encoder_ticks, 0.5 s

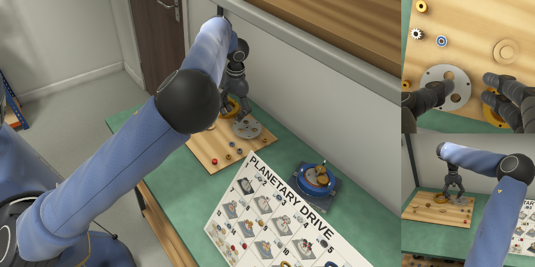R joints 135 15 -124 88 -73 43 51, 808 -56 93, 0 0 -100, -26 96 0, 40, tips 0 -32 177, 15 31 178, -15 31 178. Torso joints 340. Base. Camera 293 -747 844, 34 62 -71, 87 -49 -2
3580,2223,640,3051,1220,2533,2629,40,0,-32,177,15,31,178,-15,31,178,340,0,0,2048

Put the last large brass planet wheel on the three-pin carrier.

3552,2146,715,3054,1234,2523,2766,40,0,-32,176,15,31,178,-15,31,178,340,0,0,2048
